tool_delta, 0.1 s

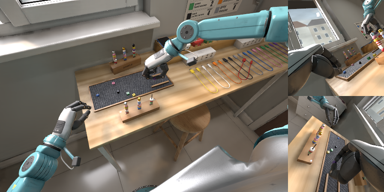R 42 426 409, 0 100 0, -100 0 -4, 2, tips 18 33 107, 18 57 108, 6 44 64. L -223 468 280, 32 59 75, 0 79 -62, 2, tips 15 -38 124, 21 -55 125, 4 -56 125. Base. Camera 523, 0 80 60, 100 0 0

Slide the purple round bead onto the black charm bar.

R519505491500501517498t500503499i500497498m500500500 L500500500500500500499t500500500i500500500m500500500 B500500500
